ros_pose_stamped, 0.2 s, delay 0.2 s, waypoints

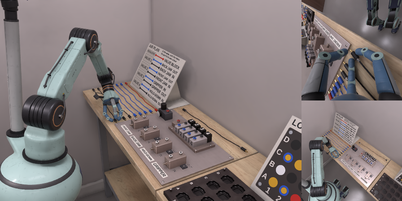R 349 170 11, -22 -73 -64, 18 62 -76, 23, tips 0 -20 146, 17 9 147, -17 9 146. Camera -279 -1015 755, 53 73 -44, 81 -59 -2
pose: {position: {x: 0.3489, y: 0.1695, z: 0.0113}, orientation: {x: -0.130, y: -0.897, z: 0.417, w: 0.061}}
gripper: {position: 0.0232}
thumb: {thumb_x: 0.0000, thumb_y: -0.0197, thumb_z: 0.1464}
index: {index_x: 0.0171, index_y: 0.0092, index_z: 0.1465}
middle: {middle_x: -0.0174, middle_y: 0.0092, middle_z: 0.1464}

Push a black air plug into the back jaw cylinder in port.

pose: {position: {x: 0.3492, y: 0.1716, z: 0.0102}, orientation: {x: -0.142, y: -0.895, z: 0.417, w: 0.067}}
gripper: {position: 0.0151}
thumb: {thumb_x: 0.0000, thumb_y: -0.0157, thumb_z: 0.1463}
index: {index_x: 0.0131, index_y: 0.0072, index_z: 0.1464}
middle: {middle_x: -0.0134, middle_y: 0.0082, middle_z: 0.1463}
